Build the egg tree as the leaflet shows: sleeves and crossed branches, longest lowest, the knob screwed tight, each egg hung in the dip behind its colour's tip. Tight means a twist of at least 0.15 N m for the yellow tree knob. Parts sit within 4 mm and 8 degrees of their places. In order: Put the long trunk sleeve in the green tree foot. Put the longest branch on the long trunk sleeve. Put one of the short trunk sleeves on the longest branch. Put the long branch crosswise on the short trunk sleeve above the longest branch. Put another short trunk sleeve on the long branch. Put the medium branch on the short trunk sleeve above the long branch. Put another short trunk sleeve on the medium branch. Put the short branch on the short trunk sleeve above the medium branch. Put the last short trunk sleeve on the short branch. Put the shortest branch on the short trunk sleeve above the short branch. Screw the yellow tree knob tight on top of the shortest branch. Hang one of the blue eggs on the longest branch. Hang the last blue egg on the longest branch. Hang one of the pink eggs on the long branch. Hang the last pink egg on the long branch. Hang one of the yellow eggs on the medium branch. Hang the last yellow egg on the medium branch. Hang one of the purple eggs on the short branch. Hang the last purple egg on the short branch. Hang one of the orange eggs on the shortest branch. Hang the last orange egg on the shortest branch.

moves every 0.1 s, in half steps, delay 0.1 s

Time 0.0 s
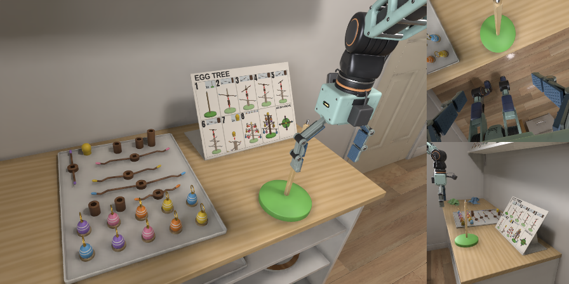C535 R571601381500600501595500531138e566488305

hold
E500491
E500473
E500456
E500454
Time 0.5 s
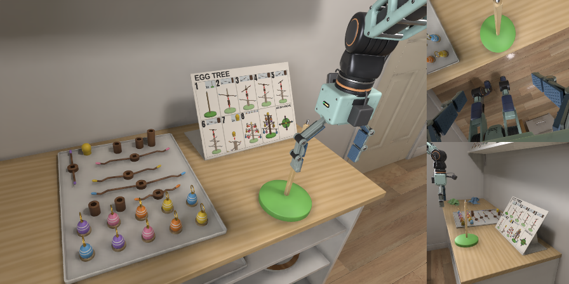C535 R571601381500600501595500531138e566488305

hold
hold
hold
hold
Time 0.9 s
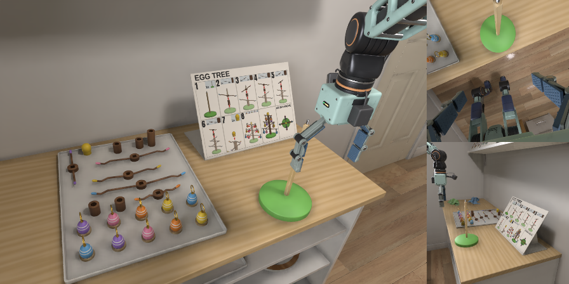C535 R571601381500600501595500531138e566488305

hold
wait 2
R500478500
R500456500
R500440500
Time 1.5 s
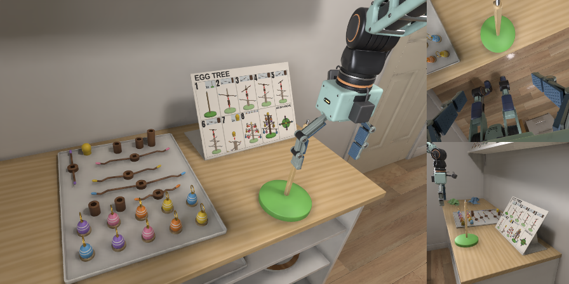C535 R571598381500600501595500531138e566488304

R500436500
R500442500
R500460500
R500480500
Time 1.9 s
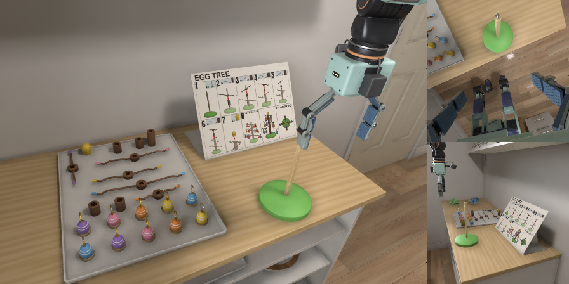C535 R571585381500600501595500531138e566486298

hold
R500500500
hold
B501500501
B510501508
B525502520
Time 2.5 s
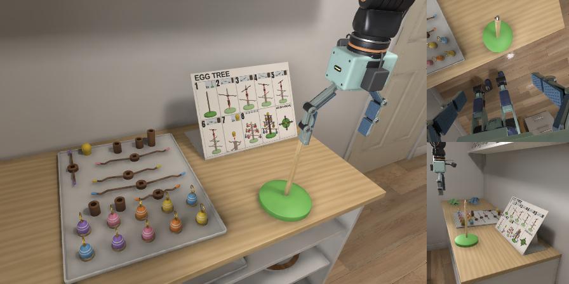C535 R571584381500600501595500531138e566486298

B539504533
B547505539
B547505538
B537504531
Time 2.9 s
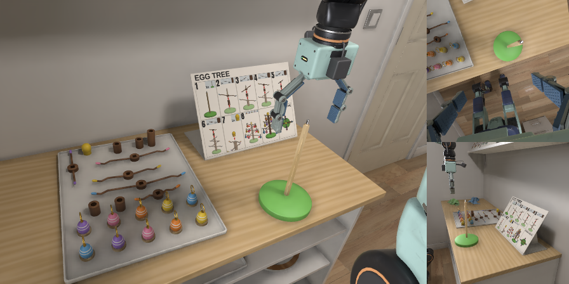C535 R555584394500600501592500539138e558486311

B521503518
hold
hold
hold
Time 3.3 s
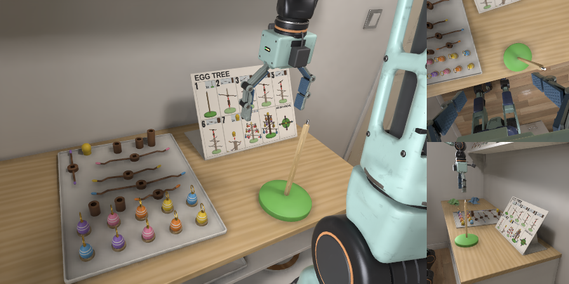C535 R543584403500600500589499545138e550486320

hold
hold
hold
E493508
E475527
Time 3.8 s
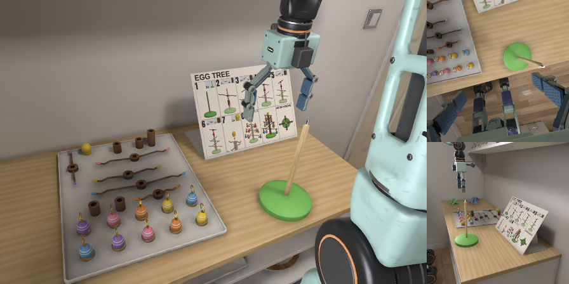C535 R544584403500600501589500545138e551486319

E456548
E450554
E463540
hold
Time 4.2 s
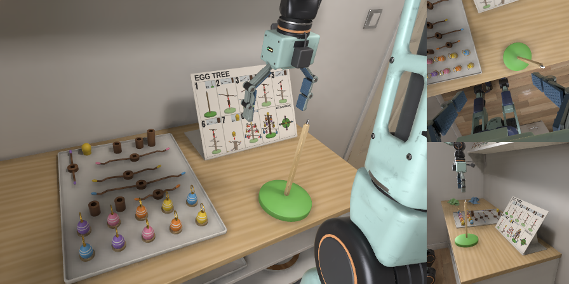C535 R544584403500600501589500545138e551486319

hold
hold
hold
hold
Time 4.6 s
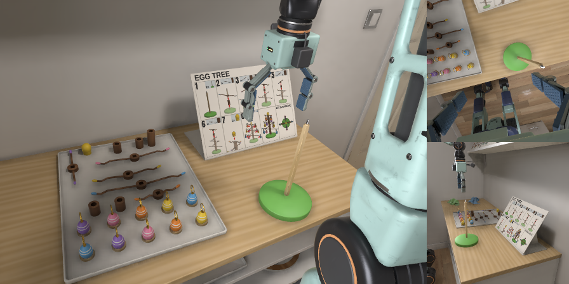C535 R543584403500600501589500545138e551486319

hold
R484514524502498500460
R468526550506494503460
R457538570505492505460
R454542580507492505460
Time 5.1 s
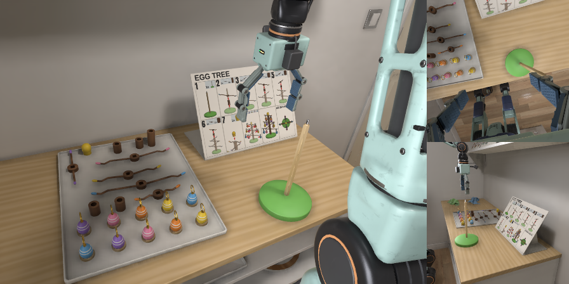C535 R539587410499600503588500547126e550487324

R445546583509492505460
R439548580511492506460
R434550573511490506460
R429550568511490506467
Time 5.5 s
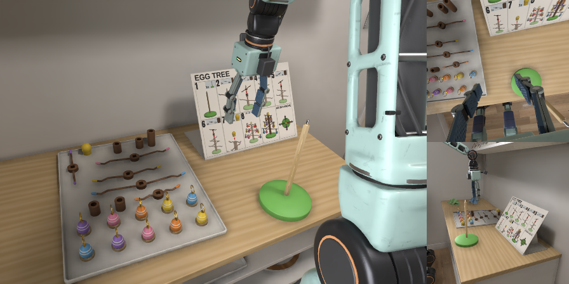C535 R527597427495600508585500553070e545493340

R423550557511492508500
R416552546511490508500
R412552535511490508500
R407552524509492507500
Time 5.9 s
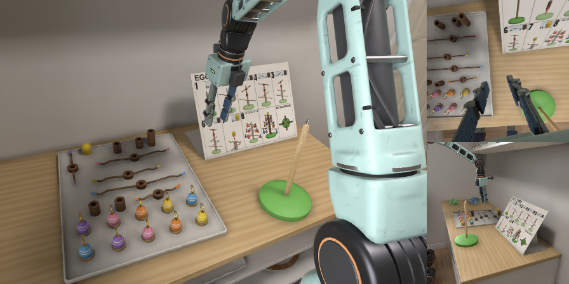C535 R510609439490599514581500559044e540501352

R405550512509492507500
R404550504509492505500
R404548492509492505500
R401548485507492507500
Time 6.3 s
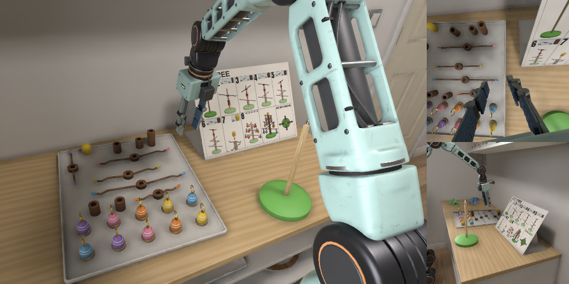C535 R490620442485597519577500564044e532508359

R404544481507492507500
R402546481507490507500
R403546489509490507500
R407544502509490509500
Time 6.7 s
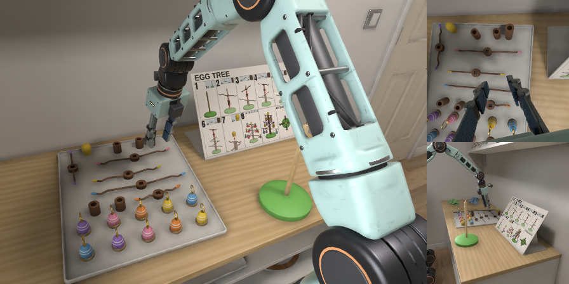C535 R468630438479595522572500569044e522514361

R420538518510488512500
R439528539510486514500
R470514566510486514500
R495504586510486514500
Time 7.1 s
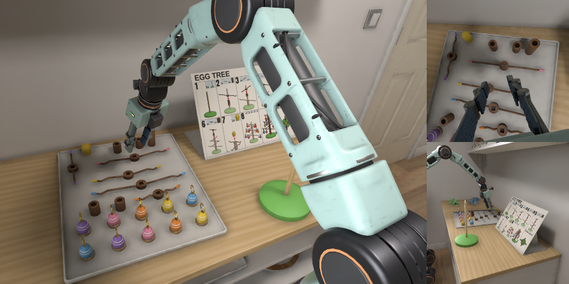C535 R453638444470592526565500576044e516523366

R520490598510486514500
R535482600510486514500
R543480591508490511500
R539484575505492509500
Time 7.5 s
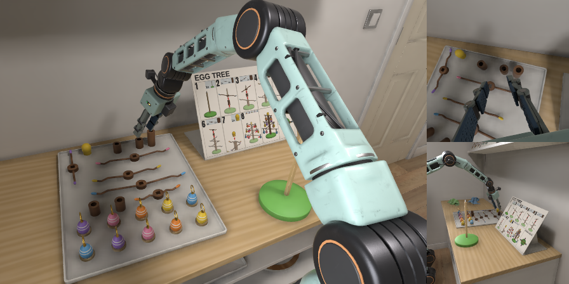C535 R456636462461588528558500581044e526534378

R523494552503494507500
R511506532
R502506514
R499500504502500500500
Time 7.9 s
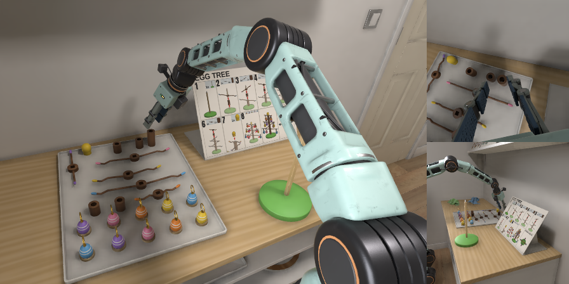C535 R462635474456585528554501584044e532542383

hold
hold
R495518507500502500500
R492538513500504500500
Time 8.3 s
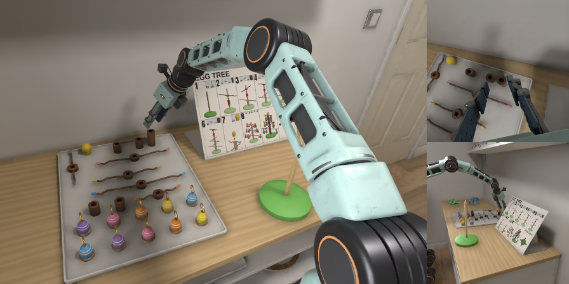C535 R462635474456585529555500584044e532542384

R490548515500504500500
R489544517502504500500
R492538513502504500500
R495530507
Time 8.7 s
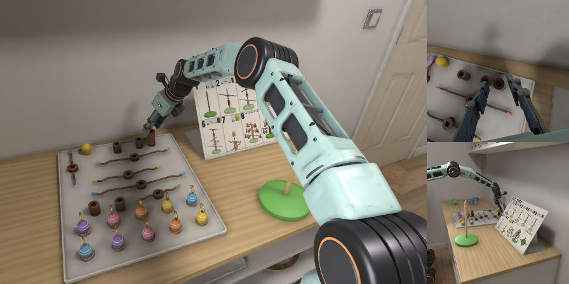C535 R459645478456585530557500582044e529551386

R497516504
hold
hold
hold
hold
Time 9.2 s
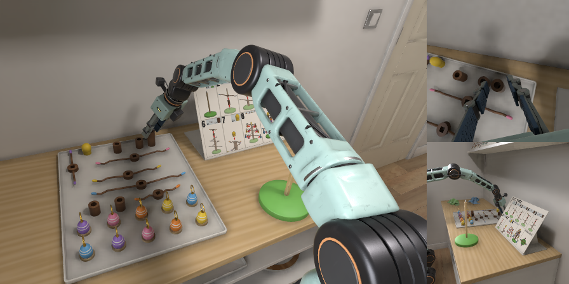C535 R459648478457585531557500582044e528555386

R500500500500500500469
hold
hold
hold
hold
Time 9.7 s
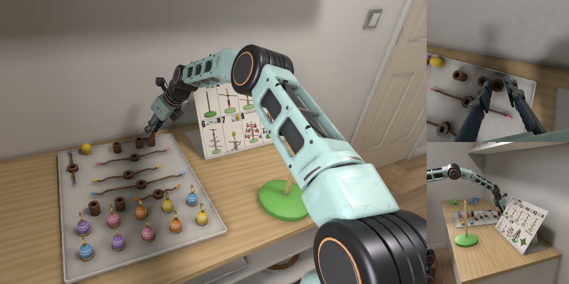C535 R459648478457585531557500582025e528555386

hold
hold
hold
R502470500
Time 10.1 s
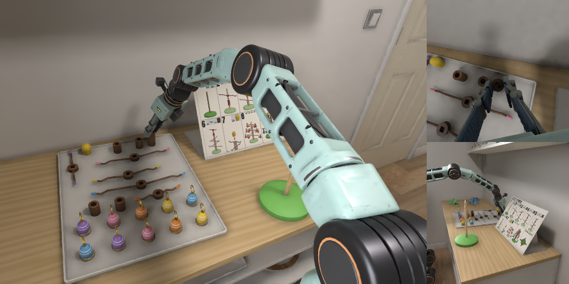C535 R459648478457585531557500582025e528555386

R507440497
R522424487
R540432478
R559436469498502500500
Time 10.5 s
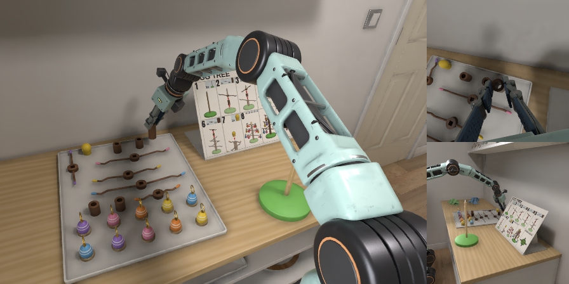C535 R461638477457585531558499582025e530546384

R573438458
R580440455498502500500
R579442457498502500500
R579442457498502500500
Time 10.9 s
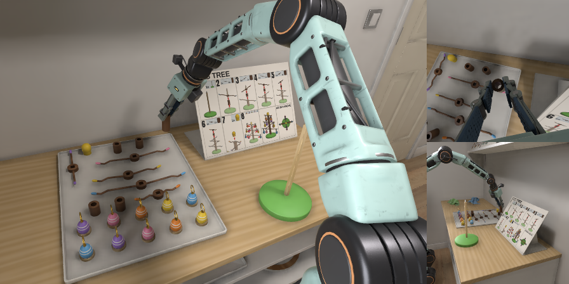C535 R476624469457584532559499581025e542526377

R582440456498502500500
R582440456498502500500
R579440457498502500500
R579442457498502500500
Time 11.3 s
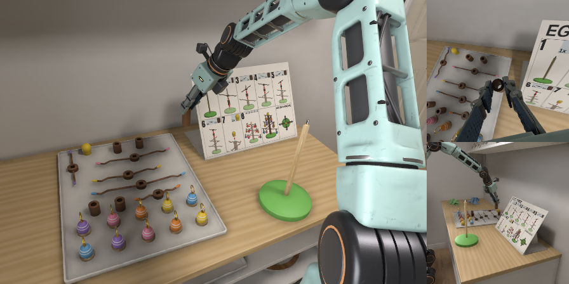C535 R493611459458584533561499579025e555511366

R579442457498502500500
R581440458498502500500
R582440456498502500500
R581440458498502500500
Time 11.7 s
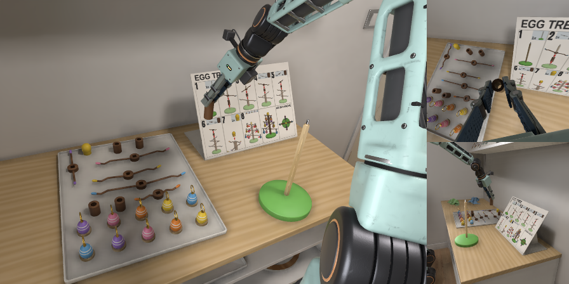C535 R511598449459585534563499578025e564500351

R581440458498502500500
R582442456498502500500
R582444456
R584448456498502500500
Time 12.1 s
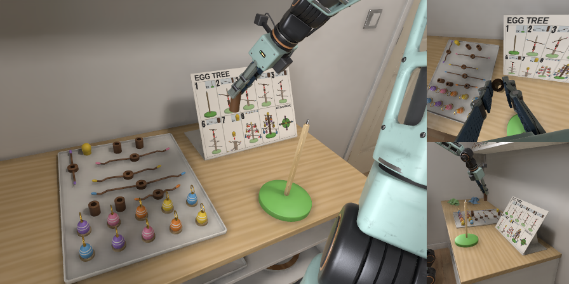C535 R528586439460585535565499576025e567492335

R588454455
R590464453498502502500
R594472452500504502500
R594480452
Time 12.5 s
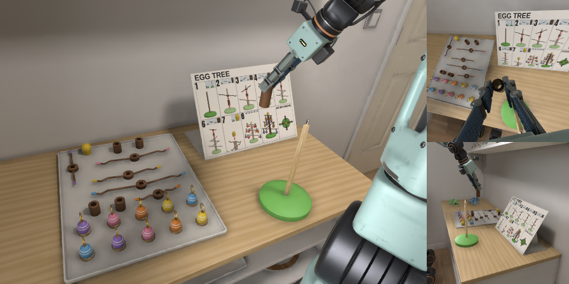C535 R547576429460585535566500575025e565488322

R590486453498502500500
R577494461
R557500472
R533500485
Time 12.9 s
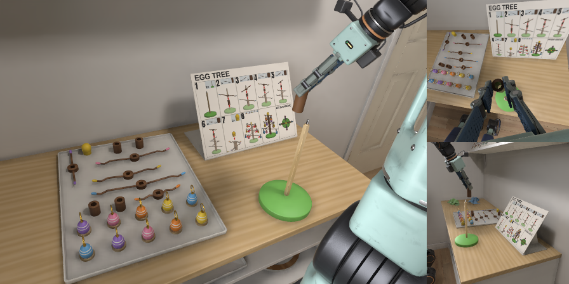C535 R565573419461585536568500574025e564486316

hold
hold
hold
R505512495502504498500
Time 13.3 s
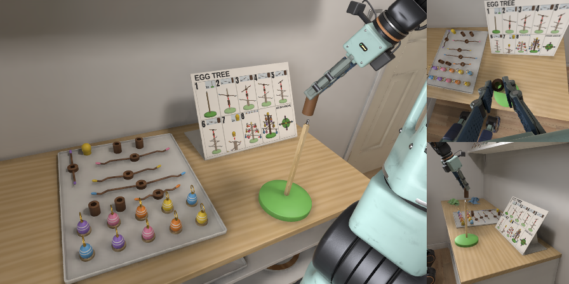C535 R569573417461585535568500574025e564486315

R508524489504506499500
R505528491
R503526496500502500500
R500524500
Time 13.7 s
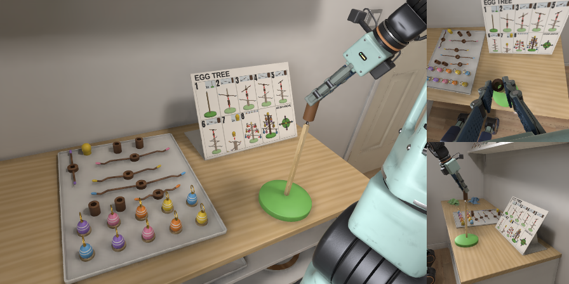C535 R570577415462584538569498572025e563486314

R498518500
R498514500
R500514500
hold
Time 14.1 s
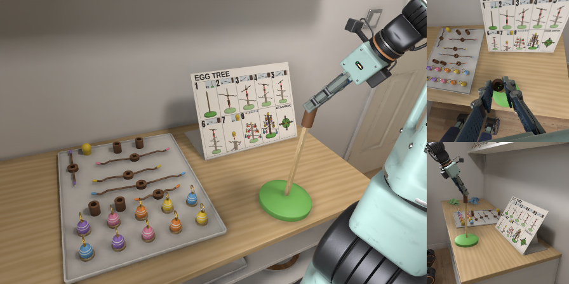C535 R570581415462585538570499572025e564486315

hold
hold
R500530500
R500562500
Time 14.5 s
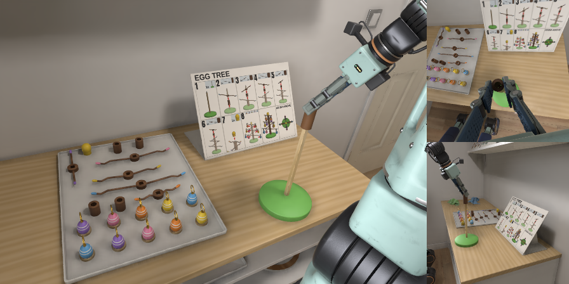C535 R570582415462585538570499572025e565486316

R500584502
R500592502
R500598502
R500602500
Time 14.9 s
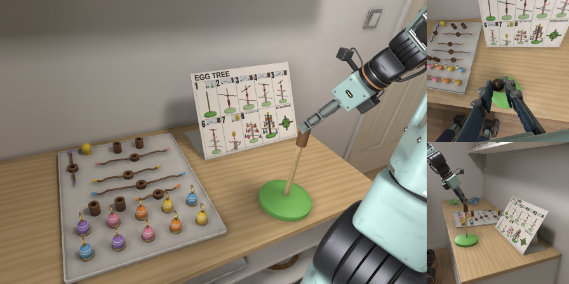C535 R570599415462585538570499572025e572489322

R500600500
R498598502
R498600502
R500594502
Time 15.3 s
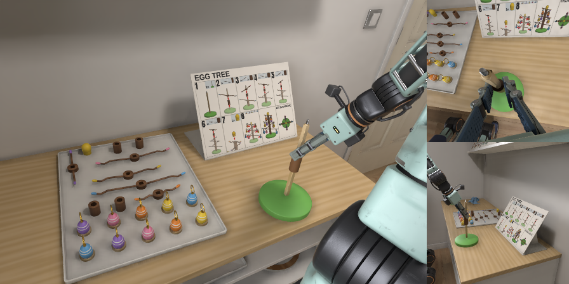C535 R570621415462584538570499572025e585496333

R500584502
R500564500
R500544500
R500526500
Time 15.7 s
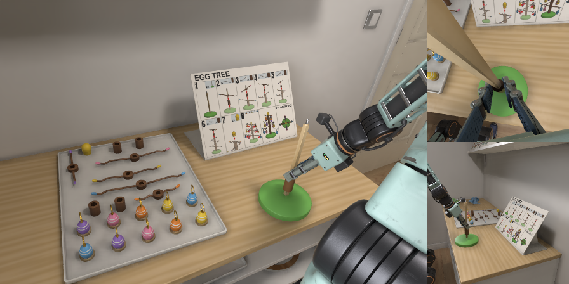C535 R570639415463585538570499572025e598506341

R500510500
R500504500
hold
hold
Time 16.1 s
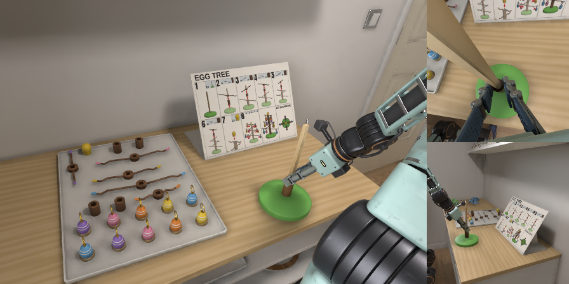C535 R570642415463585538570499572025e601509342

R500498500500500500523
hold
hold
hold
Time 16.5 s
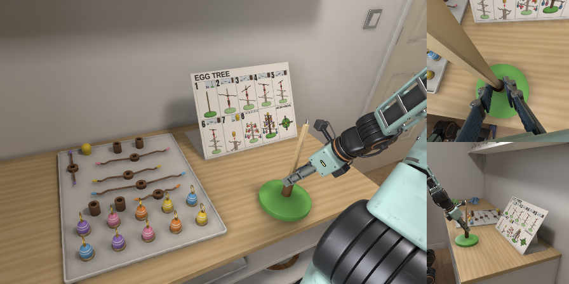C535 R570642415463585538570499572032e600509342

hold
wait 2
R502498498
R503494496
R510480489
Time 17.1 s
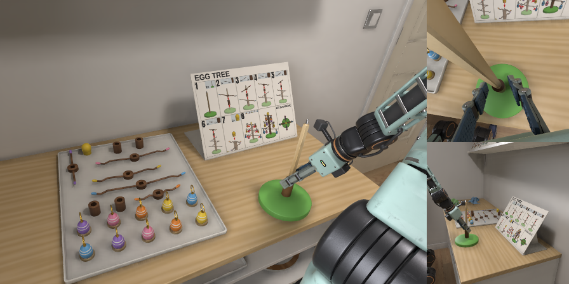C535 R570642415463585538570499572048e600509342

R519460483
R529436472
R534418463
R527414457500496500500
